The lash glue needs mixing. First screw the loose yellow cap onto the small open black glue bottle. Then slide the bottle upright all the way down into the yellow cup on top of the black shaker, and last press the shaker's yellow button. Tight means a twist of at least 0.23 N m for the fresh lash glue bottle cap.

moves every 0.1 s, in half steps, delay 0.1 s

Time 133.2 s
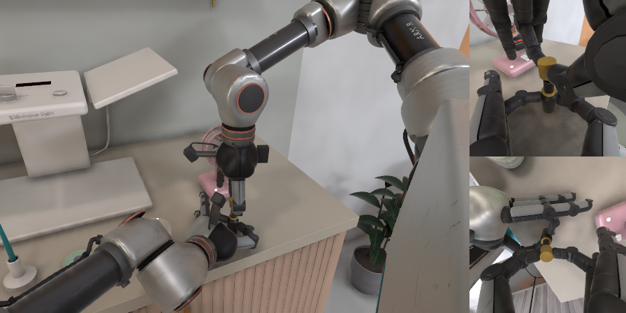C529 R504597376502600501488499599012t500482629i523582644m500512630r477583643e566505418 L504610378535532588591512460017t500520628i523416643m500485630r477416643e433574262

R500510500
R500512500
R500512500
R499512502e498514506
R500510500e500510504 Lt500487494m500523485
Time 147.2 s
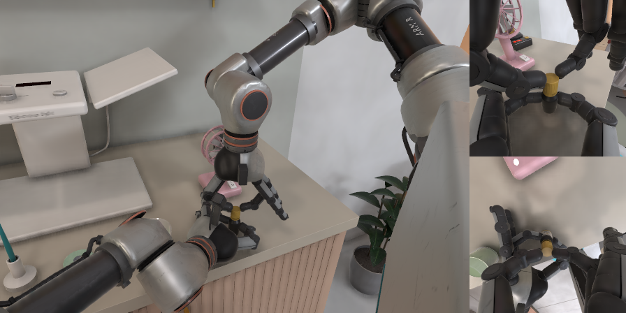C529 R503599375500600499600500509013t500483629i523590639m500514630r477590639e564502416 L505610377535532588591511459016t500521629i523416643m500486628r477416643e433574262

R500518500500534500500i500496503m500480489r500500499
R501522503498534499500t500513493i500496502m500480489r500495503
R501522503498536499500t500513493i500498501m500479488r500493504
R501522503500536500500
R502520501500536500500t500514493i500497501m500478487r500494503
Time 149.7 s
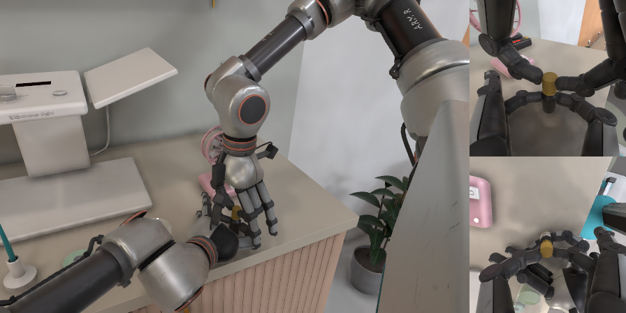C529 R503600375499600499569500428015t500482627i523579645m500514630r477578644e560497413 L505610377536532588590512459016t500520629i523416643m500486630r477416643e433574262

R499498502500492500500t500497501m500503500
R501496503497454498500t500496500m500503500 Lt500486492m500521486
R501498503495414497500t500498500
R501498503496398495500
R501498503498402496500
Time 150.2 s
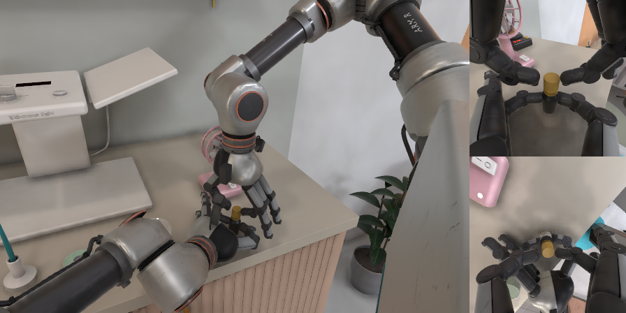C529 R503600375502600497593497464022t500479627i523579645m500518630r477578644e562499415 L505610377535532588591512459016t500521630i523416643m500487628r477416643e433574262

R500498500499438497500
Ri500507497m500502500r500507497
R500502500500498500500t500500501i500511494r500511495
Rr500510495 Lt500485492m500520488
hold
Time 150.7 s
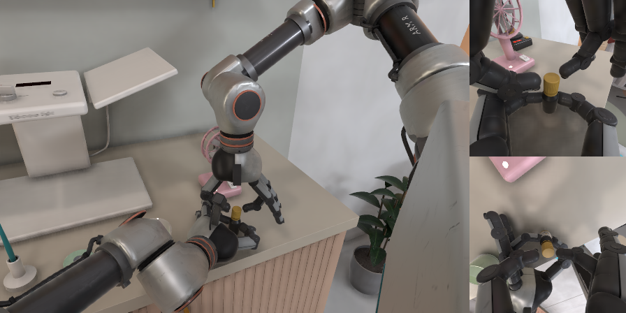C529 R503599375505600498600495501024t500479627i523586641m500520630r477586641e561501416 L505610377535532588591512459016t500521629i523416643m500487628r477416643e433574262

R499498502 L499502502
R496498502 L496502502
hold
Rt500499500i500505497r500505497
hold
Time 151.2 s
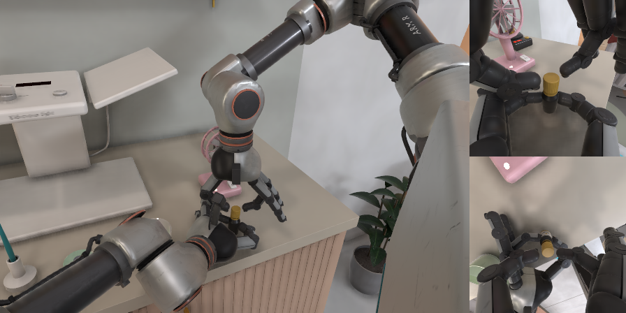C529 R503599375505600498600495501024t500479628i523591638m500520630r477590639e561501416 L505610377536532588591511459016t500521629i523416643m500487628r477416643e433573262

Rr500504497
hold
hold
Rt500502501i500508493m500498501r500509493
Rt500505501m500496501
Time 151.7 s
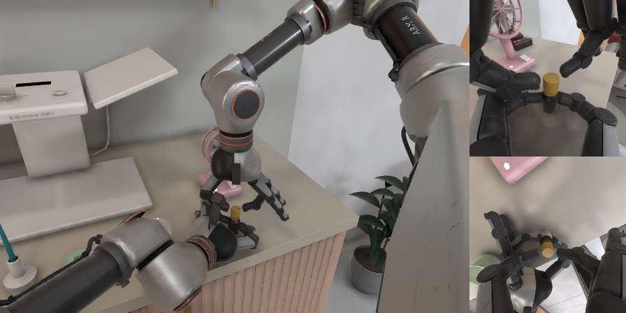C529 R503599375505600498600495501024t500478628i523595636m500520630r477594636e561501416 L505610377536532588591511459016t500521629i523416643m500487628r477416643e433573262

hold
Rm500495500
Rt500503500m500495500
Rt500503500m500499500
Rt500500499m500496498 Lt500485491m500520489
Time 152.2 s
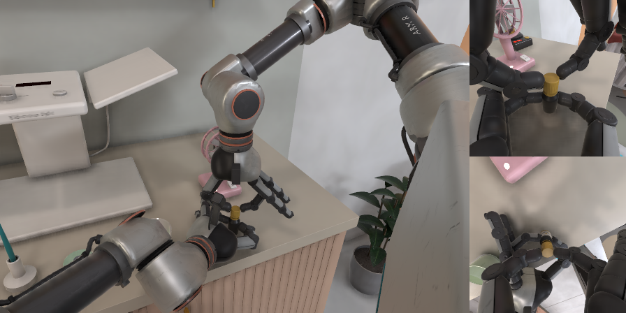C529 R503599375505600498600495501015t500483629i523603629m500515631r477602629e561501416 L504610377536532588591511459016t500521629i523416643m500487628r477416643e433573262

R500504500t500506496i500495504m500487493r500498502e502508504
R499510502t500511493i500494505m500479487r500495505
R499514502t500513492i500494505m500479486r500492506
R502516501t500514492i500494505m500478487r500493506
Ri500494505r500494505
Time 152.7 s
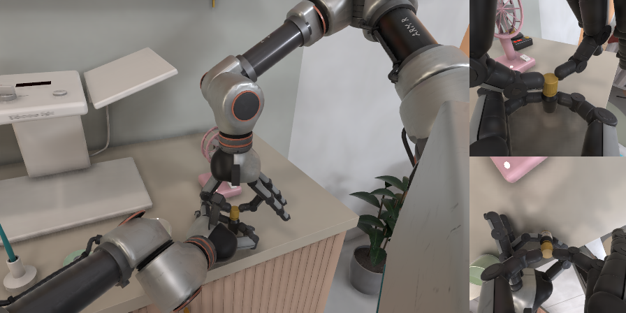C529 R503600375504600498600496501013t500483628i523597634m500514629r477596635e561502416 L504610377535531588591512459016t500521629i523416643m500486629r477416643e432573262

Ri500493505r500493505
Ri500493504
Ri500493504r500496502
Ri500493504
Ri500493504
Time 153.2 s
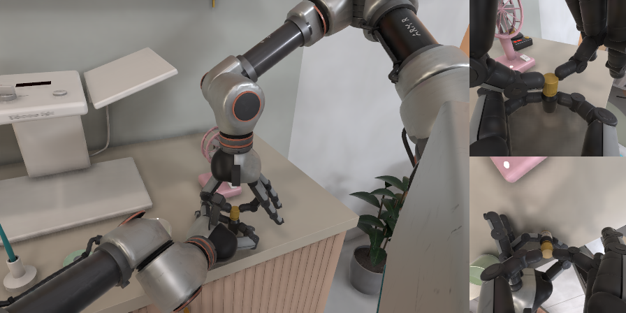C529 R503600375504600498600496501013t500483627i523587640m500514629r477585643e561502416 L504610377535531588591512459016t500521629i523416643m500486629r477416643e433574262

Ri500493504
hold
R502516501500502500500
R502516501500516500500
R502516504498530499500
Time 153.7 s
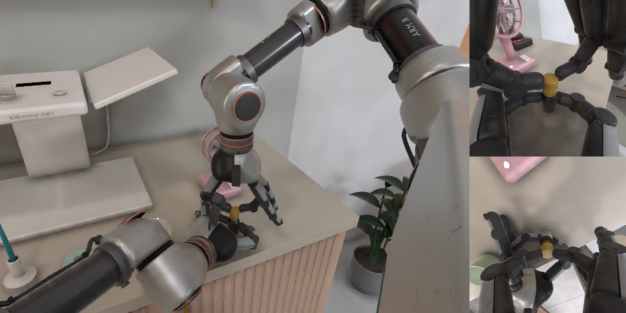C529 R503600375504600498600496498013t500483627i523580645m500514629r477584643e561502416 L505610377535531588591512459016t500521629i523416643m500486629r477416643e433574262

R501514503499536497500
R502512501499536497500
R502512501500536500500
R502510501500538500500
R502510501499536497500
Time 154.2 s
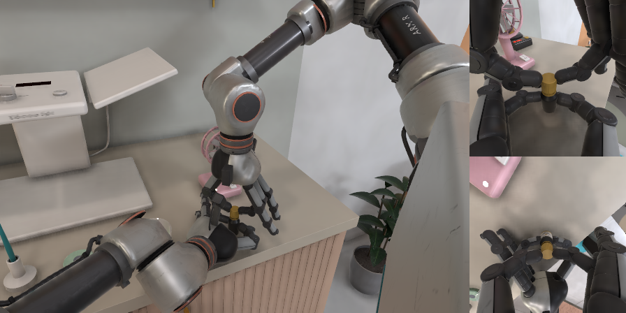C529 R503600375503600497594497466013t500483627i523579645m500514629r477584643e561501415 L505610377536531588591511459016t500520628i523416643m500486631r477416643e433574262

R502510501499532497500
R502510501500520500500 Lm500523485
hold
Lt500487494m500523483
hold
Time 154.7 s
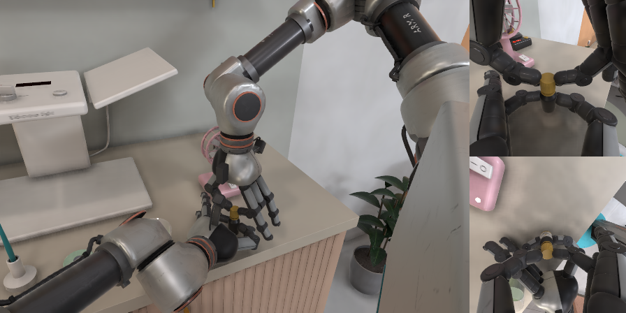C529 R503600375502600496586496450013t500483627i523579645m500514629r477584643e561499415 L505610377536531588590512459017t500519627i523416643m500485632r477416643e433573262

R502510501499504497500
R502512501499514497500
R502512501498522499500e498506503
R502512501500516500500e500508504
R503512502e496506502 Lt500488495m500524482
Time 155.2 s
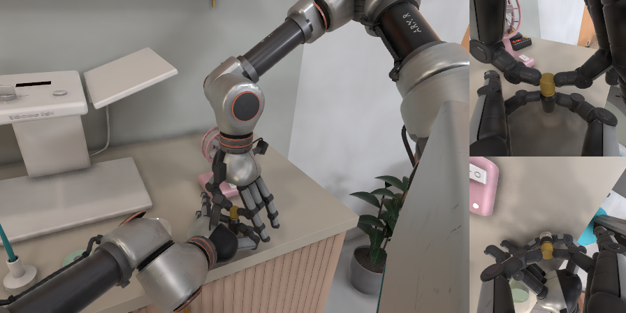C529 R502600376502600496581496442013t500483627i523579645m500514629r477584643e561499415 L505610377536531588590512459017t500519627i523416643m500485632r477416643e433573262

Re494504501
hold
hold
hold
hold
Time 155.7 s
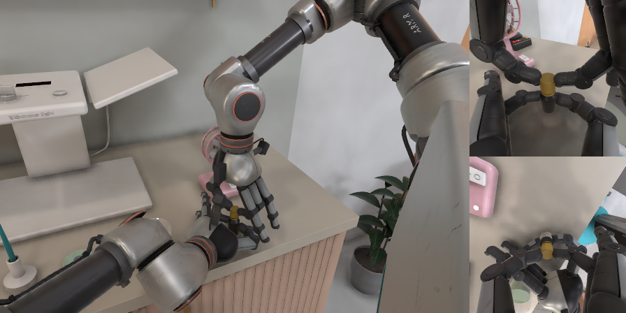C529 R502600376502600496581496441013t500483627i523579645m500514629r477584643e561500415 L505610377536531588590512459017t500519627i523416643m500485632r477416643e433573262

hold
Lt500488496m500524481
R502512501498500499500
R503512499498488499500
R504512500498474499500
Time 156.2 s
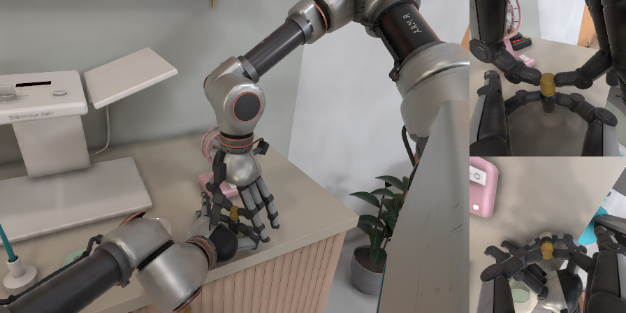C529 R502600376502600496582496443013t500483627i523579645m500514629r477584643e561500415 L505610377536531588590512459017t500519627i523416643m500485632r477416643e433573262

R503512502499466497500
R502512501501466498500 Lt500490497i500495497m500520486r500495497
R502512501500472500500 L498500503t500496499i500498499m500508496r500498499
R503510502498478499500 L498498503t500500499i500501500m500499501r500501500
R503508502 Lt500500499i500502501m500498501r500502501
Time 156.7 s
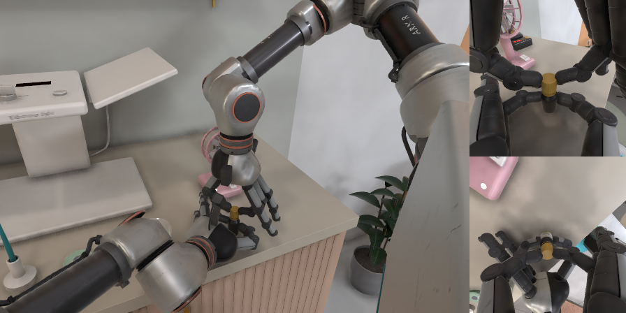C529 R503600375503600497595496468013t500483627i523579645m500514629r477584643e561501416 L505610377536532588591512459018t500521629i523414642m500486631r477414642e432573262

R502506501501496498500 Lt500501499m500498501
Lt500501499i500502502m500497500r500502502
Lt500505501i500496498m500492500r500496498
R503504499 Lt500509501i500489493m500490499r500489493
Lt500510501i500489492r500489492
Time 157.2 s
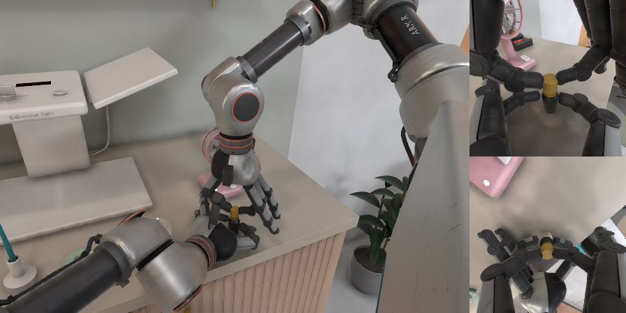C529 R503600375504600497596496472013t500483627i523579645m500514629r477584643e561501415 L504610377535531588591512459027t500525629i523415643m500480631r477415643e433573262

Lt500505501i500486489r500486489
Lt500499500
Lt500496500i500490492r500490492
Li500493494r500493494
Li500494495r500494495
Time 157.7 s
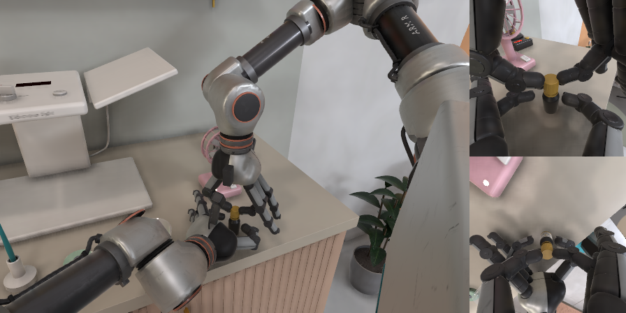C529 R503600375504600497596496472013t500483628i523579645m500514629r477584643e561501415 L504610377535531588591512459038t500529629i523403634m500474631r477403634e433573262

hold
hold
L502502501i500497497r500497497
hold
hold
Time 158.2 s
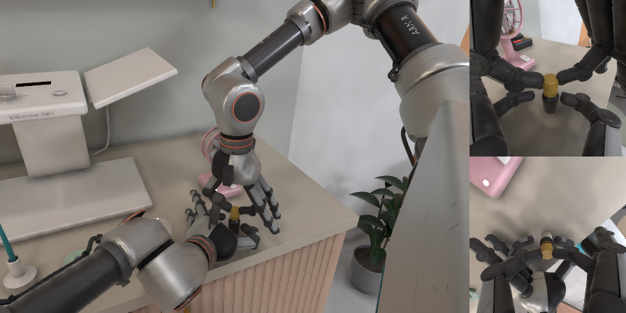C529 R503600375504600497596496472013t500483628i523579645m500514629r477584643e561501415 L505610378535531588591512459036t500528629i523399631m500473631r477399631e433573262

R500504500 Li500497497r500497497
hold
R500502500 L499498497t500502500m500499500
R502494501 L498494489
R502482501 L496484476
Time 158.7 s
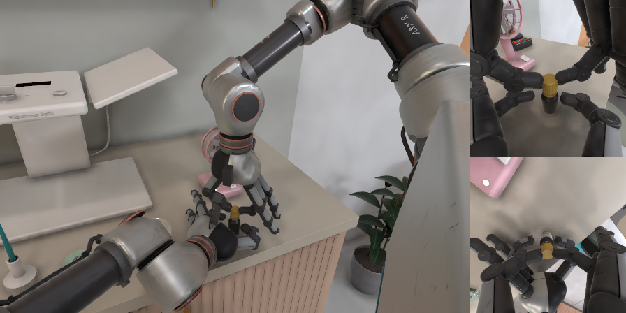C529 R503600375504600497596496472013t500484628i523579645m500514630r477584643e561500415 L504609377535531588591512459038t500529629i523400631m500473631r477400631e432573261

R502464501t500513493i500499500m500478485r500505497 L498474463m500499500
R503448502 L501462458
R506436509 L504454460
R516434527500498500500e563502502 L508450465
R536446554500492500500 L509450468
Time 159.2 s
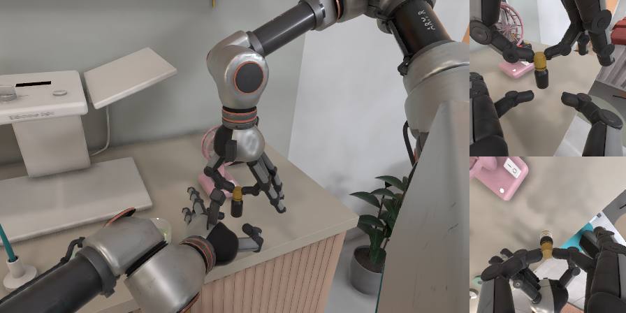C529 R504587377504600497596496472012t500483628i523578645m500514630r477588641e568497414 L505600367535531588591512460039t500529629i523400631m500472631r477400631e428572254

R553462580500486500500 L508454469
R563476591500478500500 L510458473
R565484592501472498500 L508466477
R563486593502470497500 L505476484
R561488597502470497500e572606506 L502486494e496484500
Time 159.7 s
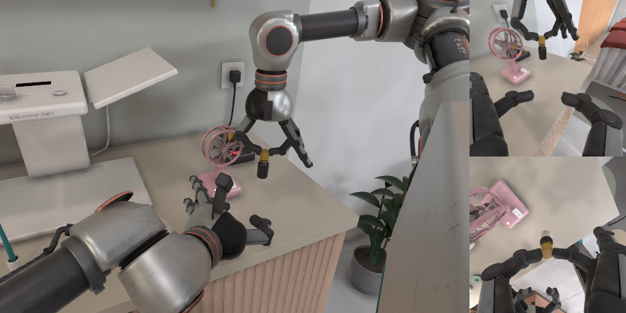C529 R521577402503600497600497494012t500483628i523578645m500513630r477589640e602518418 L507588359535532588591512459039t500529629i523400631m500472631r477400631e425568250

R554490601502470497500 L498494499
R540494607502470497500 L500500500
R519494610504470498500
R493494610504470498500
R468496605504470498500
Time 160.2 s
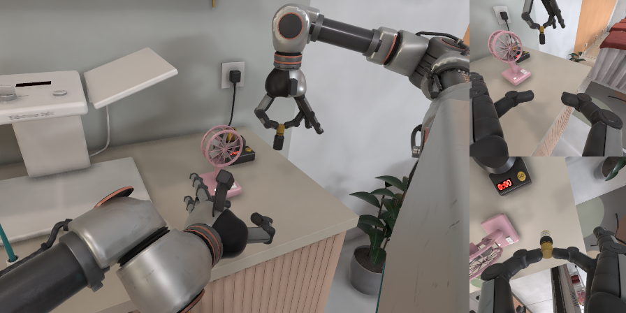C529 R529575431504600498597497523012t500483628i523578645m500513630r477589640e608531419 L507588359535532588591512459039t500529629i523400631m500472631r477400631e425566250

R446498598503470499500e433404504
R431502591503470499500e412424507
R428504582504474500500
R429504573503480502500
R433502564503488502500
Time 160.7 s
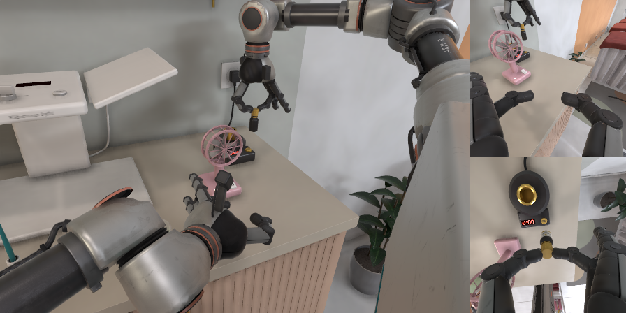C529 R512575454505600499589496546012t500483628i523578645m500513630r477589640e585512420 L507588359535531588591512459039t500529629i523400631m500472631r477400631e425566250

R441502555
R449506546
R461512534
R473514523
R488516511
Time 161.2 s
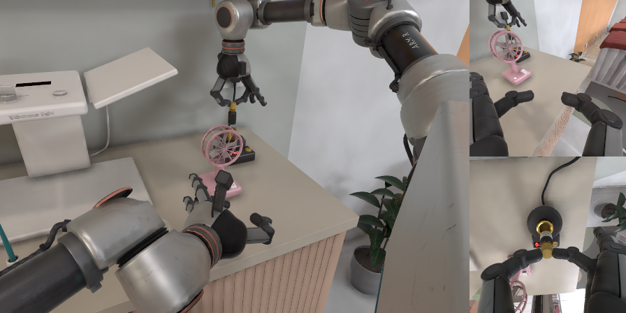C529 R500577465505600500588496548012t500483628i523578645m500513630r477589640e569511421 L507588359535532588591512459039t500529629i523400631m500472631r477400631e425566250

R496512502
R500506500
hold
hold
R501506498
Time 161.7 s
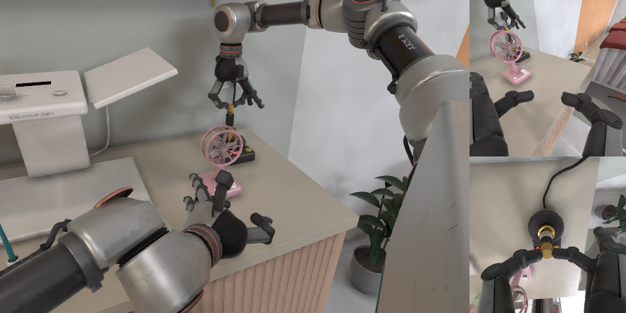C529 R499579465505600501588496548012t500483628i523578645m500513630r477589640e567512421 L507588359535531588591512459039t500529629i523400631m500472631r477400631e425566250

R503512499
R503516499
R502516501
R502510501
hold
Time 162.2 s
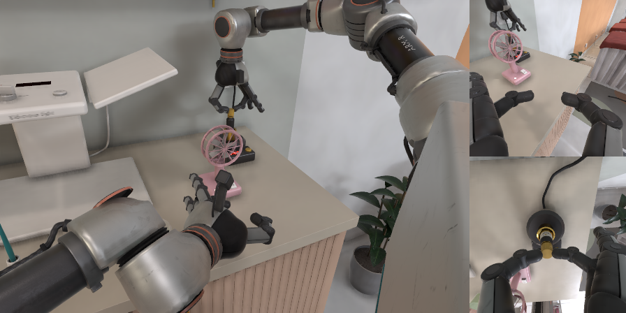C529 R499582465505600501588496548012t500483628i523578645m500513630r477589640e568513421 L507588359535532588591512459039t500529629i523400631m500472631r477400631e425566250

hold
hold
R498502499
R498506499
R500508500500498500500
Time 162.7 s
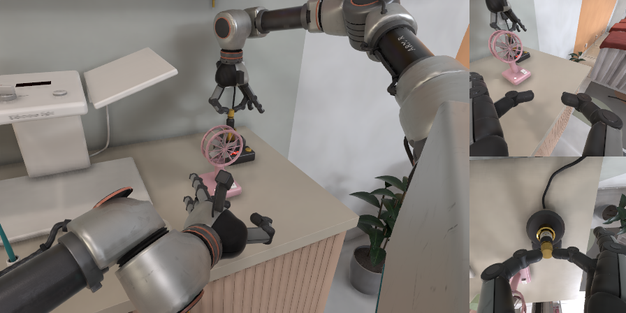C529 R499582465505600501588496548012t500483628i523578645m500513630r477589640e568513422 L507588359535531588591512459039t500529629i523400631m500472631r477400631e424566250

R500510500
R500510500
R500510500
R500512500
R501512498
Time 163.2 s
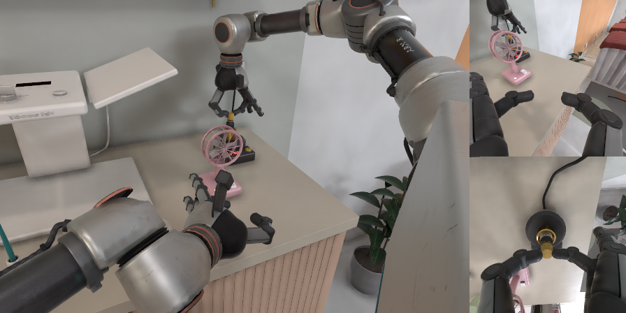C529 R499585465505600501587496548012t500483628i523578645m500513630r477589640e567514422 L507588359535531588591512459039t500529629i523400631m500472631r477400631e425566250

R501510498
R500510500
R500510500
R500510500
R500500500
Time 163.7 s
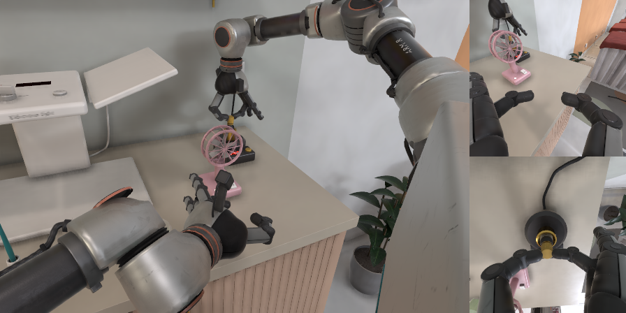C529 R499588465504600501587496548013t500483628i523578645m500514630r477589640e568515422 L507587358535531588591512459039t500529629i523400631m500472631r477400631e425566250

hold
hold
hold
hold
hold
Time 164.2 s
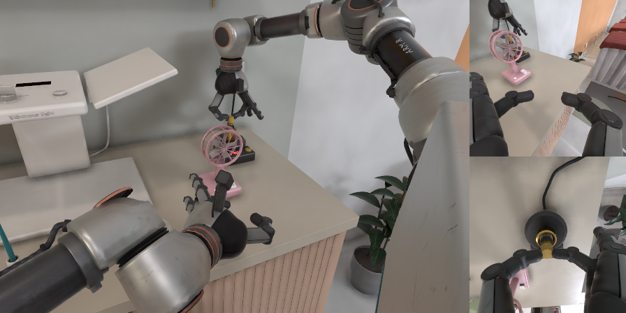C529 R499587465505600501587496548012t500483628i523578645m500513630r477589640e567515422 L507588359535531588591512459039t500529629i523400631m500472631r477400631e425566250

Rt500511494i500499500m500482488
R502504501t500504498m500492496
Rt500499500i500501500m500500501
Ri500501500m500501500
R499502502t500498500m500502500
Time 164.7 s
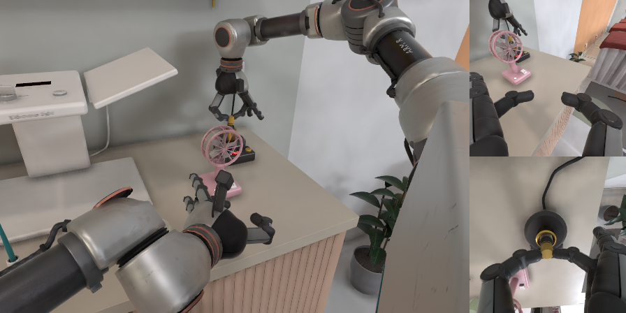C529 R499588465504600501587496548015t500482628i523579645m500514630r477589640e568515422 L507588358535531588591512459039t500529629i523400631m500472631r477400631e424566250

R499500502t500498500m500502500
R500488500t500495500i500503499m500505500r500502499
R502472497t500494501i500513493m500506500r500506495
R514462485t500496501i500514492m500504500r500505496
R529464474499500502500t500505501i500520486m500497501r500513489
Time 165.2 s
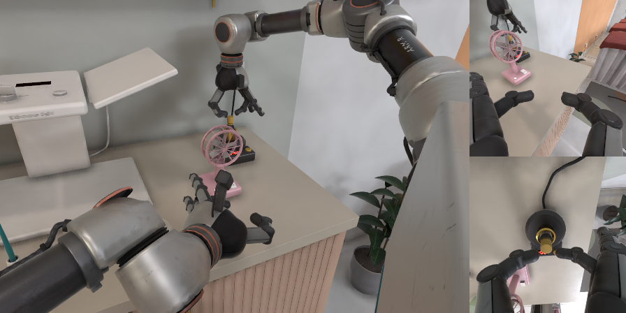C529 R500584465504600501587496548025t500478628i523586642m500520630r477590639e568514422 L507588359536531588591512459039t500529629i523400631m500472631r477400631e424566250

R542484461t500508500
R549512453497502501500t500507500m500495500
R540540460t500505500m500495500
R528560471497500501500m500495500
R515568484t500502500m500495500
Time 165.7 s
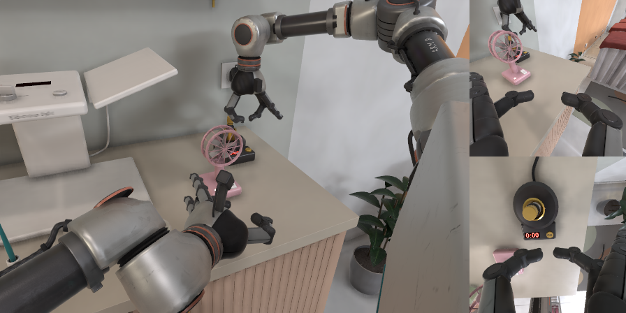C529 R511586454503600500588497548013t500484629i523602630m500515631r477598634e584514421 L507588359536531588591512459039t500529629i523400631m500472631r477400631e424566250

R508568495499500502500t500503500m500495500
R503558499t500504500m500495500
R503546499499500502500t500504500m500495500e500526507
R503530499t500504500m500495500e502516504
R502518501t500505500m500496500e502506501
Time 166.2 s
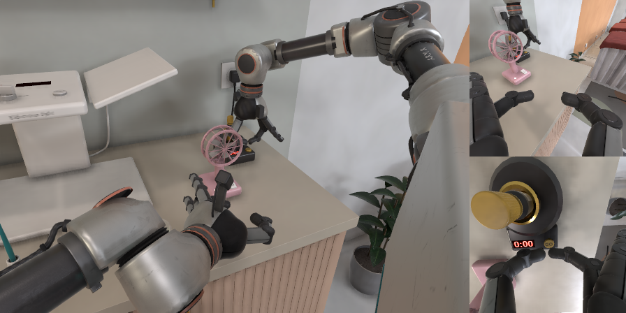C529 R513602453502600499588499548001t500489630i523602629m500507631r477598633e586521423 L507588359535532588591512459039t500529629i523400631m500472631r477400631e424566250

R500508500t500505499
Rt500502499m500499499
Rt500503497i500499501m500492496r500504497
Rt500508494i500497503m500485490r500501499
Rt500513490i500494505m500478483r500498502
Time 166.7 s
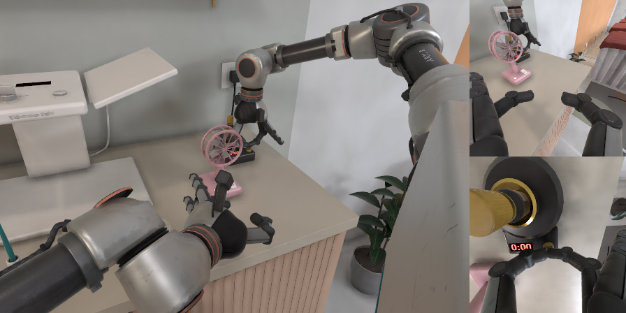C529 R513603453502600499588499548000t500491629i523602630m500505631r477599632e586522423 L507588359535531588591512459039t500529629i523400631m500472631r477400631e425566250

R499504502t500514490i500493506m500478483r500494505
R500510504i500494505r500494505
R501512503i500494505r500494505
R502510501i500494505r500495504
R500510500r500496503
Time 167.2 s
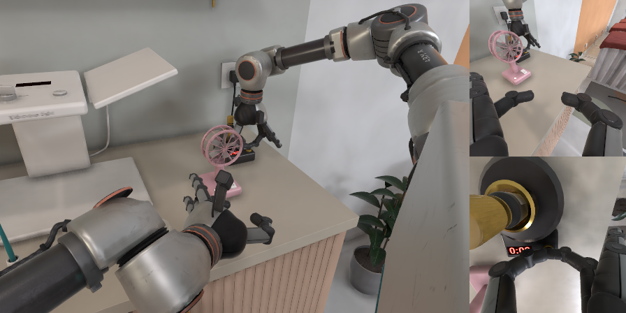C529 R513605453502600499588499548000t500492628i523593637m500503630r477593638e585522423 L507588359535531588591512459039t500529629i523400631m500472631r477400631e425566250

R500510500
R500510500i500499501
R500512500
R499502502
hold
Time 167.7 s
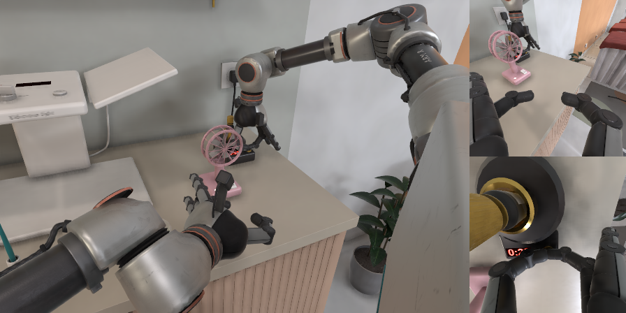C529 R513606453502600499588499548000t500492628i523589640m500503629r477590640e585522423 L507587358535531588591512459039t500529629i523400631m500472631r477400631e425566250

R500502500
hold
hold
hold
R499492502
